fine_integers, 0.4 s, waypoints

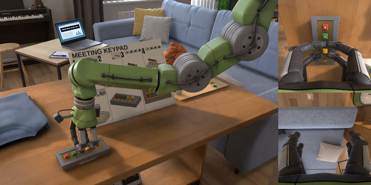R 387 -734 208, 0 0 -100, 0 100 0, 126, tips 18 -74 147, 18 74 147, -18 74 147, -18 -74 147. L 287 643 41, 1 12 -99, 100 -2 1, 3, tips 18 10 131, 18 -9 130, -18 -11 133, -18 12 134. Base. Camera -362 841 574, 75 -48 -46, -53 -85 1
38711,-73374,20816,-3,-31401,-32,12610,1843,-7383,14668,1842,7364,14673,-1842,7365,14673,-1842,-7364,14674,28679,64274,4120,-21865,-21371,-1380,289,1838,953,13064,1842,-936,13009,-1842,-1117,13302,-1842,1237,13407,0,0,0

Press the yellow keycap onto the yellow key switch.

38727,-73346,20798,-1,-31408,-17,12610,1843,-7381,14669,1842,7362,14675,-1842,7362,14674,-1842,-7362,14674,28800,63912,4618,-21739,-21425,-1334,487,1838,1249,13064,1842,-1249,13067,-1842,-1222,13097,-1842,1221,13091,-15,-6,-2
